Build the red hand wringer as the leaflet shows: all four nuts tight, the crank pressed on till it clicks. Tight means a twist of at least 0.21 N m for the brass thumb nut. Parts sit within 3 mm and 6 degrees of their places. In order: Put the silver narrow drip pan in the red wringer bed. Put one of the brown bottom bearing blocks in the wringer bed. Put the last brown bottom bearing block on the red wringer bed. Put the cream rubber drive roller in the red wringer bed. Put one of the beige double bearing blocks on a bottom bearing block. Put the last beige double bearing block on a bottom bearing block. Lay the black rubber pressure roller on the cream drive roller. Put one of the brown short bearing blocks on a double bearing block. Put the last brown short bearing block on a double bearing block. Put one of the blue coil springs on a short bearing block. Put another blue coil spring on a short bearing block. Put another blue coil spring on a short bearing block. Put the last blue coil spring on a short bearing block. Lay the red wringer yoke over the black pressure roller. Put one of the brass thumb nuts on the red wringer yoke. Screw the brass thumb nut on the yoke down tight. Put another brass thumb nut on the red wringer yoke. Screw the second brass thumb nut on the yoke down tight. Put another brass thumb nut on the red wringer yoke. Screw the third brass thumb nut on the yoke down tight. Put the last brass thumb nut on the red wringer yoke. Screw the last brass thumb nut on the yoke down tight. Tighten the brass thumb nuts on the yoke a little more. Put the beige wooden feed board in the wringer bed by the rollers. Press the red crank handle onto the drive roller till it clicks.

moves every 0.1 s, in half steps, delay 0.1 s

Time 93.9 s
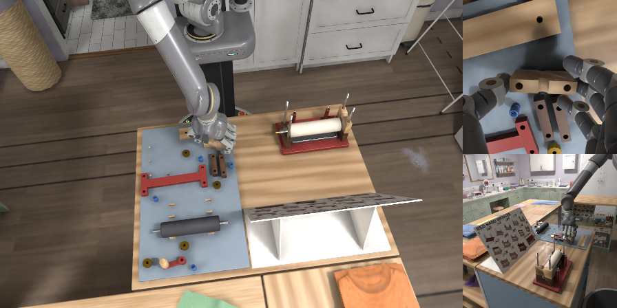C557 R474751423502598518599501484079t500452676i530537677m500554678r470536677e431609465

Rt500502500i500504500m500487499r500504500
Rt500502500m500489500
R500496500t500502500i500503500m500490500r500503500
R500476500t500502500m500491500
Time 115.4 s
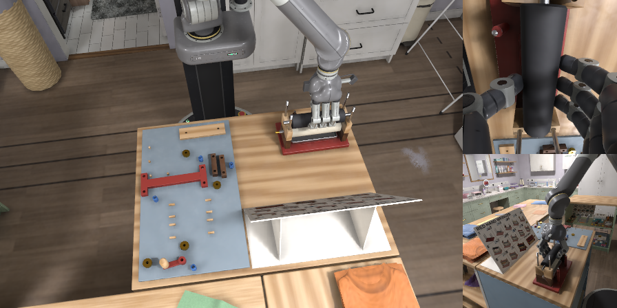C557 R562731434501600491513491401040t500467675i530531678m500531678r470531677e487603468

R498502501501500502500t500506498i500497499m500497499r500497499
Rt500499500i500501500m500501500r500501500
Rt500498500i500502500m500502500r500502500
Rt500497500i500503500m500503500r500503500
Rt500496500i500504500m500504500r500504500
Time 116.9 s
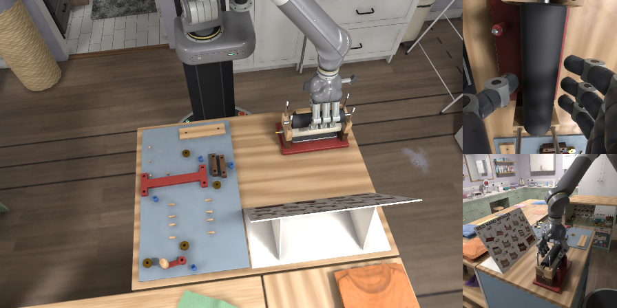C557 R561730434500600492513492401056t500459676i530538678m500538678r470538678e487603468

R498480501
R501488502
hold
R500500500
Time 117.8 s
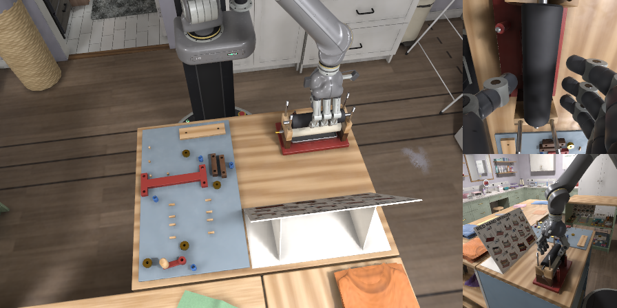C557 R561727434500600492513492401064t500455677i530546680m500543679r470546680e486601470

Rt500457498i500569477m500540498r500569477
Rt500472497i500544479m500529496r500545479
Rt500486497i500522486m500514497
Rt500491497i500509493r500508493
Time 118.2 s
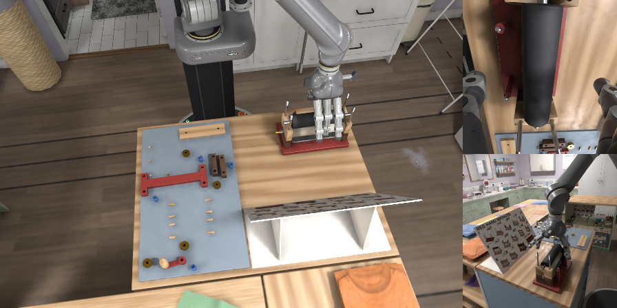C557 R561727434500600492513492401152t500413678i530618662m500588679r470619662e486601470

Rt500495498
R500496500t500501499m500496500
R496476500t500512500m500488500r500502499
R490454498501500502500
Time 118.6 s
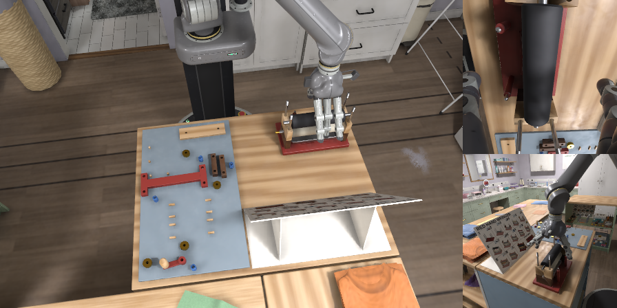C557 R561726434500600492513492401152t500410677i530624657m500588679r470624657e486601470

R477440497500500509500t500510499m500490499
R460434493499502513500t500508499m500490499e480480530
R438438488500502520500t500507499m500489499e480480530
R415448480499500527500t500506500m500488500e486484528
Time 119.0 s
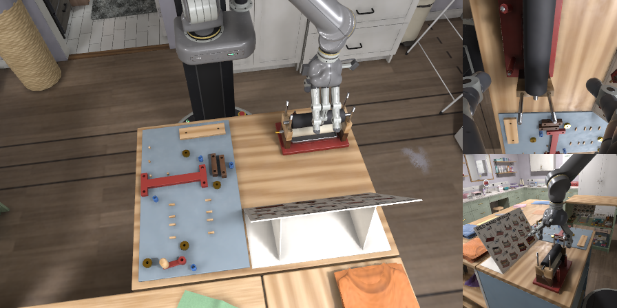C557 R554713433493599491513492401126t500423676i530624657m500572678r470625657e482597476

R400470471499500529500t500507499m500494500
R393492464500502526500t500507500m500494501
R391516456500502520500t500508499m500495500
R392538451499500513500t500508500
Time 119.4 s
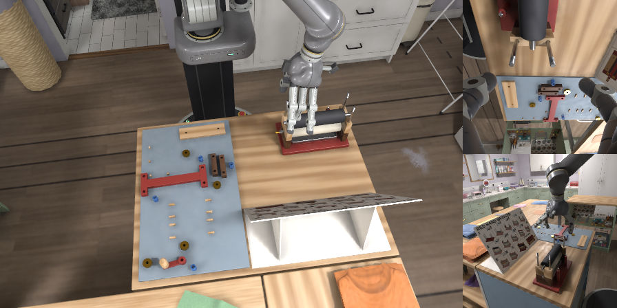C557 R532707427475596491514494401109t500431676i530624657m500563678r470625657e478593482

R393552450500500511500t500503501i500499501m500490500r500499501
R399558452t500499500i500500499m500499500r500499500
R403564453498500505500t500502500r500499500e475512467
R407566455t500504500i500502498r500501499
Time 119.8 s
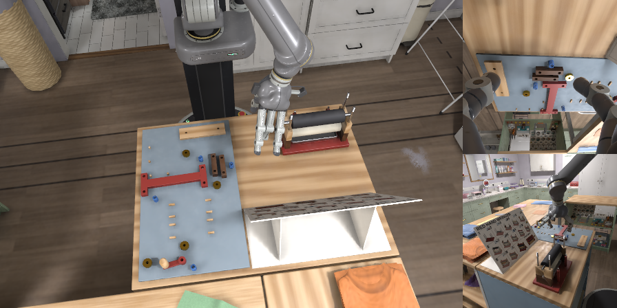C557 R508719417469595492514496401099t500434676i530622659m500557678r470623658e473594478

R408568455i500503497
R414566457t500502500i500503497
R425562463499500503500i500505496
R441558469
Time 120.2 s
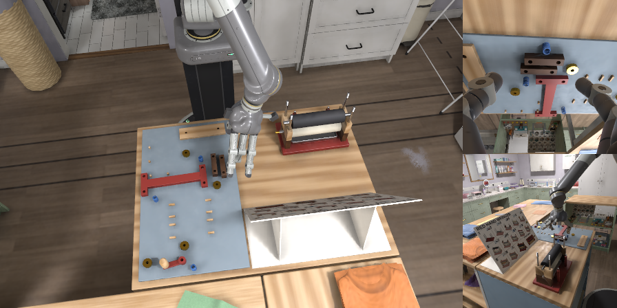C557 R488734407468594492514496401098t500438676i530620661m500559678r470625656e468598469

R463552479i500505496
R480542489
R494522496
R499506498
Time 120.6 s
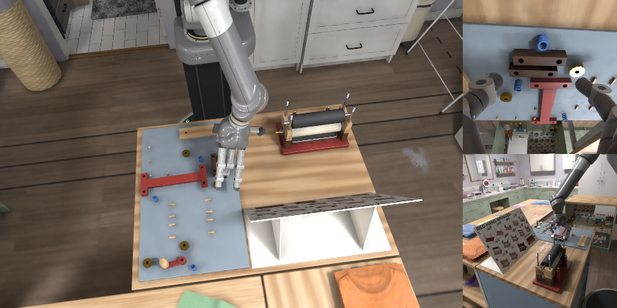C557 R481745404467594492514496401098t500438676i530624657m500559678r470625657e466604461

hold
hold
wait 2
R503500501
hold
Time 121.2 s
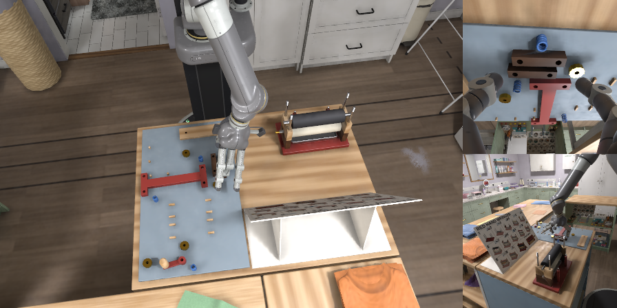C557 R481745403467594491514495401098t500438676i530625657m500559678r470625657e466604461

R503500501
hold
hold
R503516501
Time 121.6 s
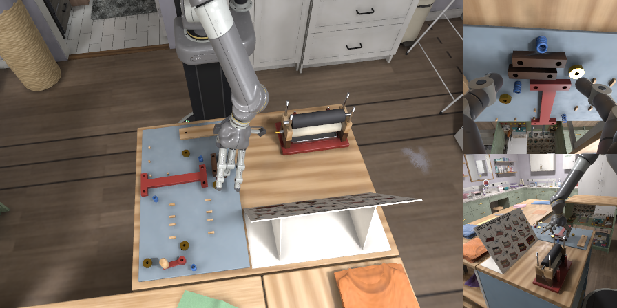C557 R481745404467594491514495401098t500438676i530625657m500559678r470625657e466604461

R503532503e499518478
R504540500500498500500
R502538499
R502528499
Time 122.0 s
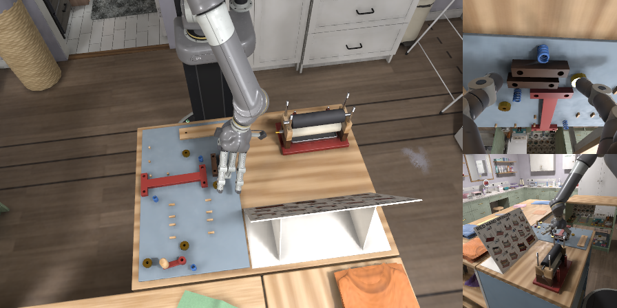C557 R482751404467594491515496401098t500438676i530625657m500559678r470625657e467608457

R500516500
R498510501
R498506501
R500504500
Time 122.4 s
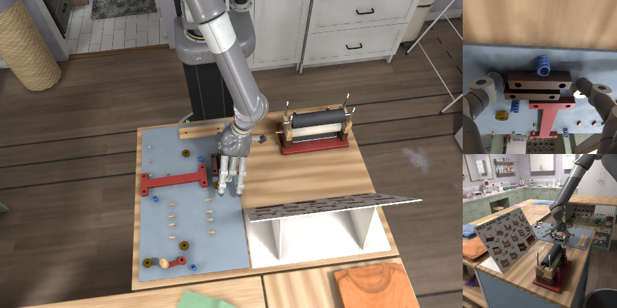C557 R482755404467594491515496401098t500438676i530625657m500559678r470625657e468610454

hold
hold
Rt500508500m500495500
Rt500510500
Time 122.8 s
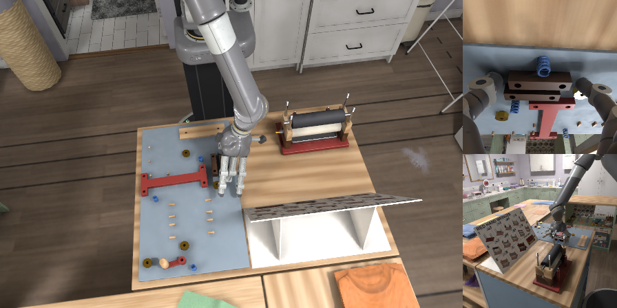C557 R482756404467594491515496401098t500438676i530625657m500559678r470625657e468610454

Rt500510500m500495500
Rt500504500m500495500
Rt500503500m500495500
Rt500504500
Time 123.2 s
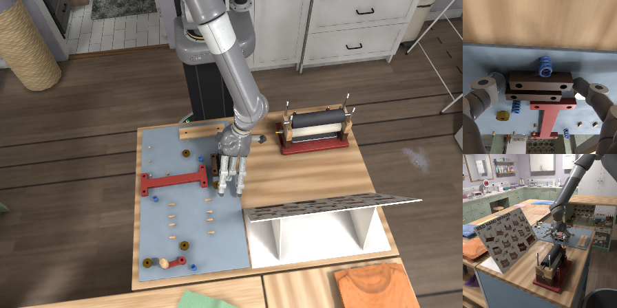C557 R482756404467594492515497401089t500441676i530625657m500554678r470625657e468610454

Rm500497500
Rt500505500
Rt500505500
Rt500506500
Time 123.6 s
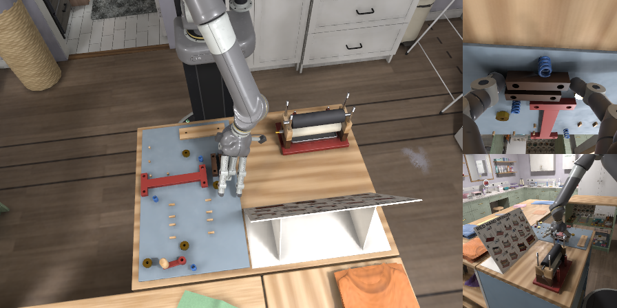C557 R482756404467594492515497401085t500441676i530625657m500550678r470625657e468611454

Rt500501500m500499500
Rt500508500i500498502m500489499r500497503
Rt500517499i500494505m500475496r500493506
Rt500527497i500493506m500464491r500493506
Rt500522499i500493506m500474495r500492506
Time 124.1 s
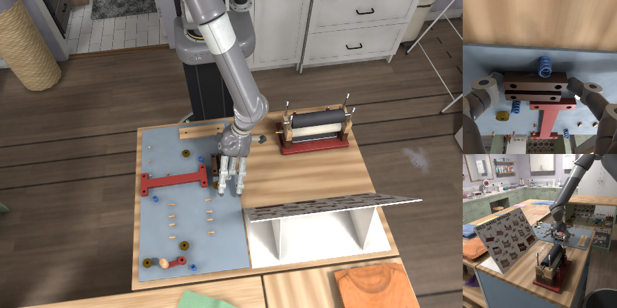C557 R482756404467594492515496401079t500442675i530623659m500544678r470622659e468611454

Rt500515500i500492506m500485498r500492506
Rt500508500i500492506m500494499r500492506
Rt500506500i500492506m500497500r500492505
Rt500505500i500492505m500498500r500492505
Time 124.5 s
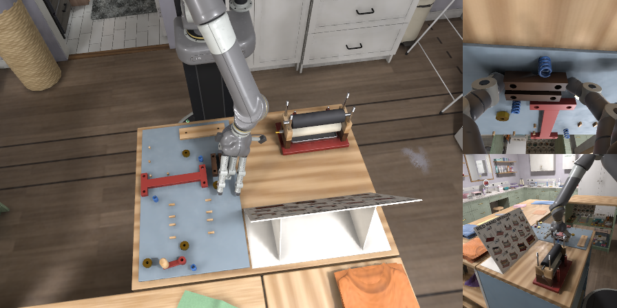C557 R482756404467594492515496401079t500442675i530613666m500545678r470613667e468611454

Rt500506500i500497502m500496500r500494504
Rt500508500m500492499r500493504
R501490497t500510500i500497501m500489499
R502468499i500497502
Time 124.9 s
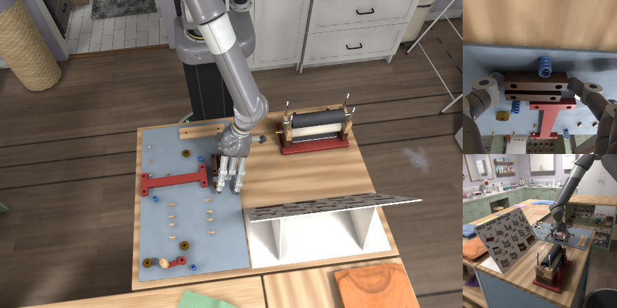C557 R482756404467594492515496401080t500442675i530608670m500546678r470604672e468611454

R511448506t500510500i500496502m500488499r500496502
R529436518t500509500i500495503m500489499r500496502
R551430526t500507500i500497502m500490499r500496502
R567428534t500506500i500497501m500491499
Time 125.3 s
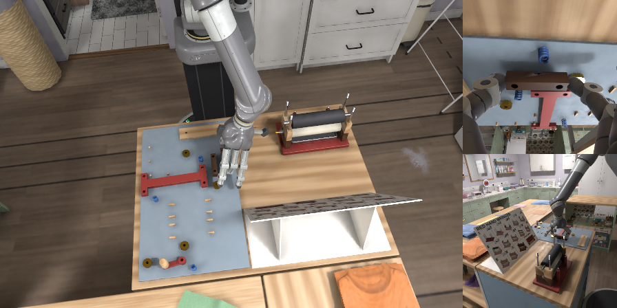C557 R485745405467594490515495401079t500444676i530603673m500547678r470599675e468605461

R578426540i500500499m500492499r500499500
R586424541503502501500i500501499r500501499
R590424542i500499500m500491499r500502499e519482533
R593426543t500507500i500497501m500489499r500501499e519486529
